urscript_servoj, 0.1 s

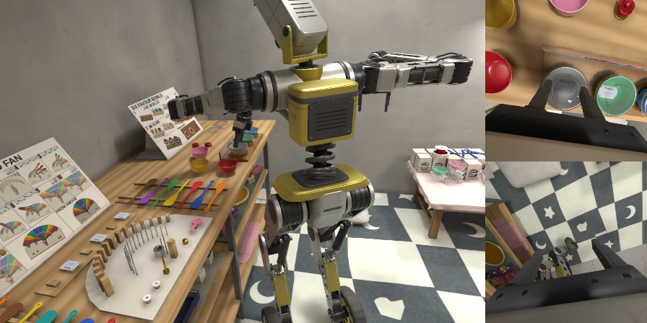R joints 96 105 -90 128 -88 95 -120, 266 -420 167, 0 0 -100, -60 -80 0, 95. L joints 73 40 -88 119 -118 101 137, 385 172 72, 16 25 -96, 85 -52 0, 53. Torso joints 382. Base. Camera -824 395 552, 89 -17 -43, -23 -97 -9
servoj([1.6681, 1.8292, -1.5746, 2.2359, -1.5401, 1.6556, -2.0921]) # right
rq_move(36) # right
servoj([1.2724, 0.7029, -1.5383, 2.0839, -2.0532, 1.7603, 2.3843]) # left
rq_move(131) # left
set_torso([0.382])
set_base([0.000, 0.000, 0.0000])

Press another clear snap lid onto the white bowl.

servoj([1.2685, 0.7024, -1.5410, 2.0815, -2.0583, 1.7566, 2.3840]) # left
rq_move(97) # left
set_base([0.000, 0.000, -0.0002])
